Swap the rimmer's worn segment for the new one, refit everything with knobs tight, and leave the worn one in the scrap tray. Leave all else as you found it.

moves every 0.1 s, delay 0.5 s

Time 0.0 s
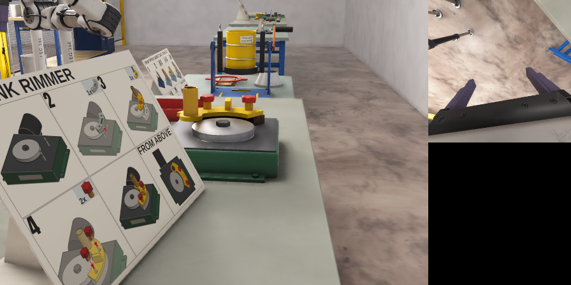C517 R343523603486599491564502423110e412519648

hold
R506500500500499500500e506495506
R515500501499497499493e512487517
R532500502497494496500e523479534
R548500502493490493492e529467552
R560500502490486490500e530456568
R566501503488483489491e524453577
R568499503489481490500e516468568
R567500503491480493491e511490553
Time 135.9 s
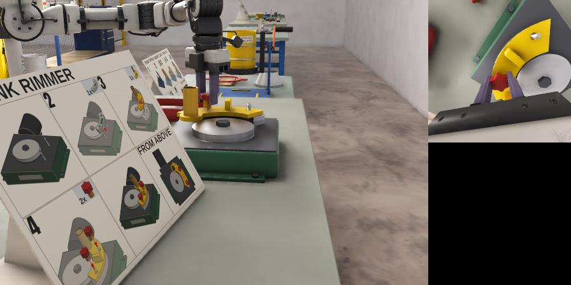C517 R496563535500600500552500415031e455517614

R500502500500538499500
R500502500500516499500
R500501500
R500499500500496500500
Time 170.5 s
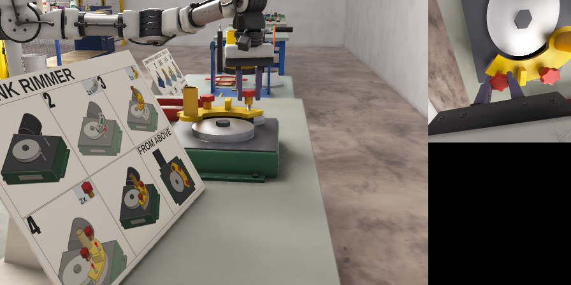C517 R521561531501600500400501497031e460522594

hold
R498500500500515501500
R498500500500538501500e500495502
R498501501501556501500
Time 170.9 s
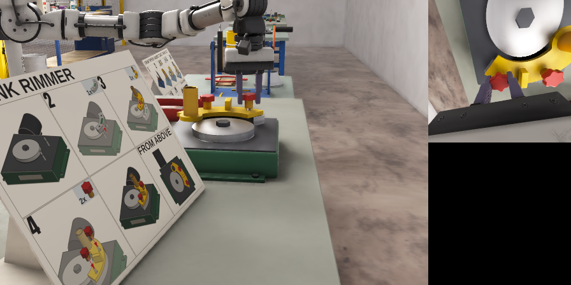C517 R521562531501600500400501497031e459523594

R498501501501562501500
R498501501501563501500e500497501
R499501501501563501500
R499501501502563500500e500495501
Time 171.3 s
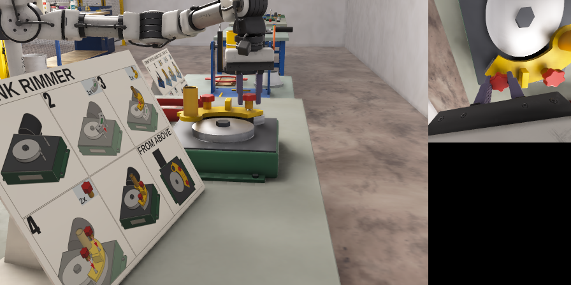C517 R521562531501600500401501510032e460522595

R499501501502563500500
R499501501502563500500e500494501
R499501501502563500500
R499501501502563500500
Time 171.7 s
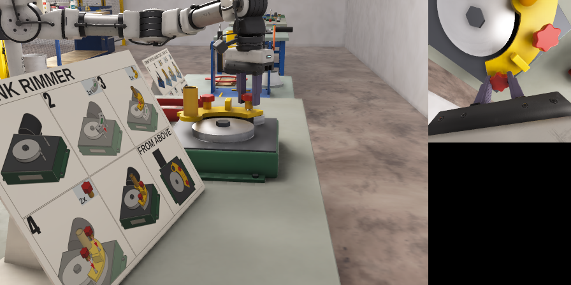C517 R521562531501600499442501582032e459521595

R499501501502562500500e500495500
R499501501502562500500
R499501501502563499500
R500501501502563499500e500497501
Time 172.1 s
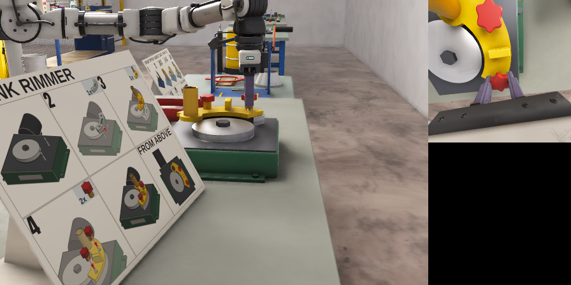C517 R521563531500600499526501597032e459519596

R500501501502563499500
R500501501502563499500
R500500500501563499500e500497501
R499501500501563499500
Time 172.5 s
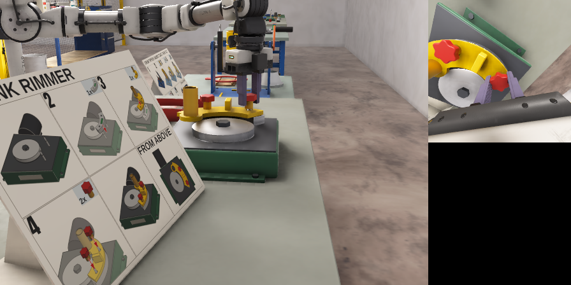C517 R521563531500600499590501543032e459518596

R499501500501563499500e500496502
R499501500501562499500
R499501500501562499500
R499501500501563499500
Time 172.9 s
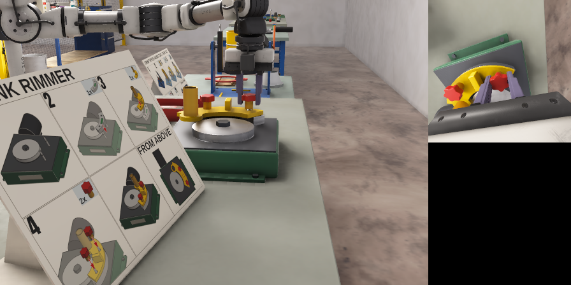C517 R521563531500600499591500458031e460517596

R499501500501563499514
R499501500501548499500
R499501500501524499500
hold
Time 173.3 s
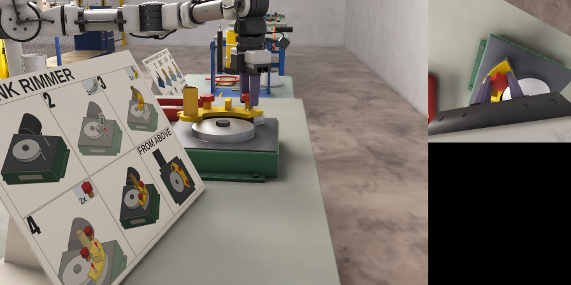C517 R521563531500600500526500404031e460517596

hold
hold
hold
R500499500500485500500
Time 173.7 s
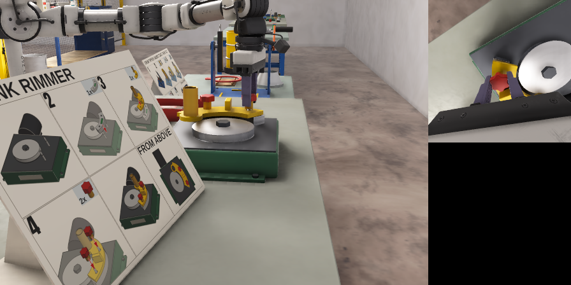C517 R521563531500600500454500411031e460517595

R500499501499461500500
R500499501499444500500
R500500500499439500500
R500499499500438500500e501490500
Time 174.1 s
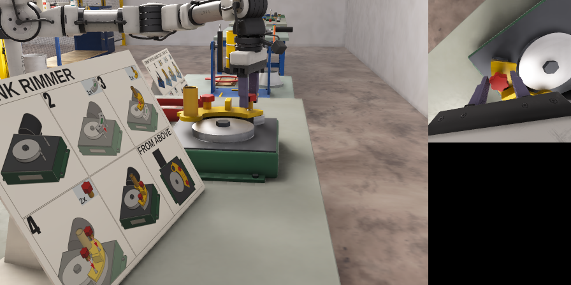C517 R521563531501600501453501412045e459517596

R500500500500438500500
R500499501500438499500e500494502
R500501500499438500500
R500500500499438500500e501500500
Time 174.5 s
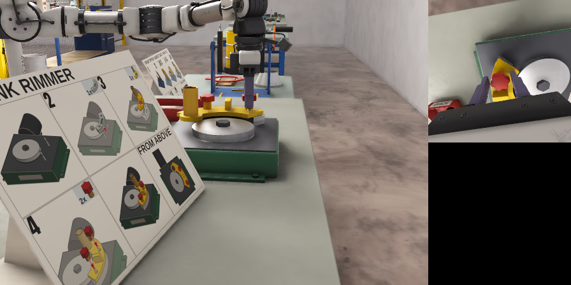C517 R521563531500600500517500401045e459519596

R500500500500438500500
R500500500500438500500
R500500500499438500500e501501499
R500500500499438500500
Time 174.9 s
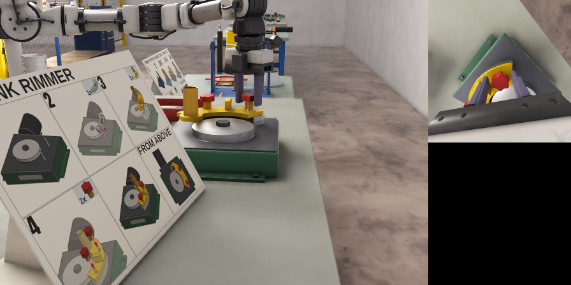C517 R521563531500600500592500460045e459517596

R500500500500438500500
R499501499500438500500e499503500
R500500500500438500500
R500499500499438500500
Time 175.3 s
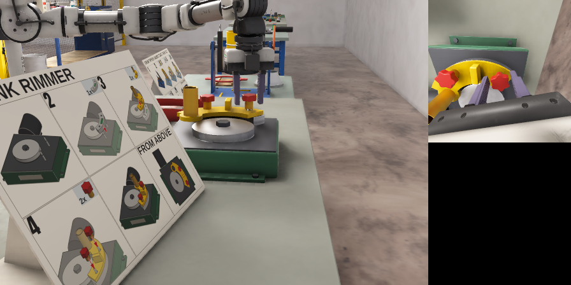C517 R521563531500600500594500534045e459518596

R500500500499438500500e500503500
R500500500500438500500
R500500501500438500500
R500500500499438499500e500503501
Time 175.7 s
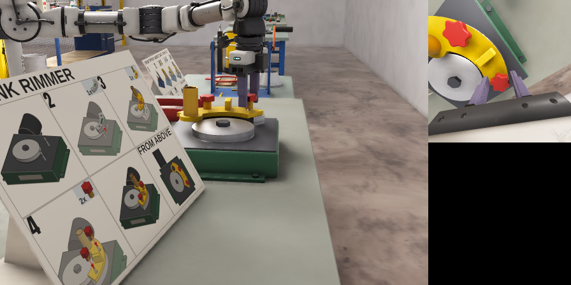C517 R521563531500600501534499594045e460519595

R500501500500438499500
R500500500500438500500
R500500499499439500460e500505498
R500500500499454500460
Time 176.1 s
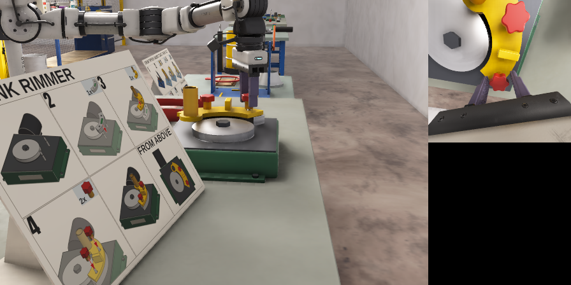C517 R521562531500600500450500587045e460521595

R500500500500477500460
R500500500500493500460
R499500500500500500467
hold
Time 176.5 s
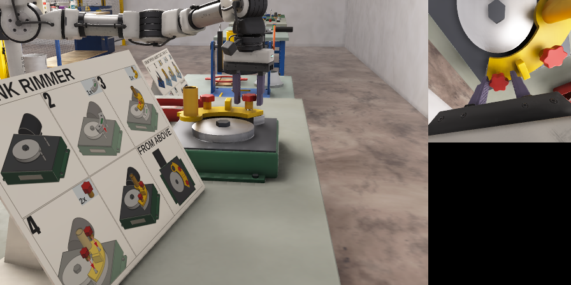C517 R521563531500600500402500518045e459522594

hold
hold
R499500500500524500500e500497502
R499500500500549500500
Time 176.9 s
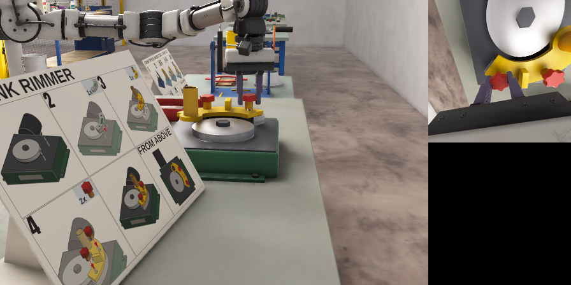C517 R521563531500600500400500496032e460523594

R499500500501562500500e500495502
R499500500501563500500
R499500500501563500500e500494502
R499500500501563500500
R499500501501563500500
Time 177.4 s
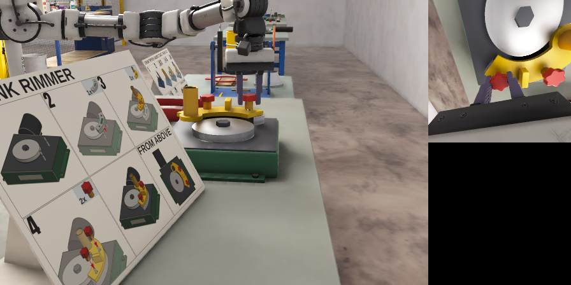C517 R521563531500600500401500517032e460522595

R499500501502564500500e500497500
R499500501502564500500
R499500500502563500500e499494501
R499500500502563500500
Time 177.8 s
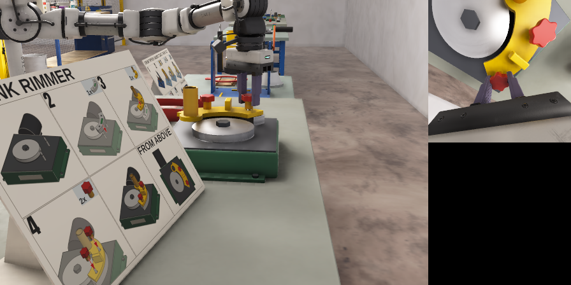C517 R521563531500600499449501586032e459520595

R499500501502563499500
R499500501501564499500e500496502
R499500501501564499500
R499500501501563499500
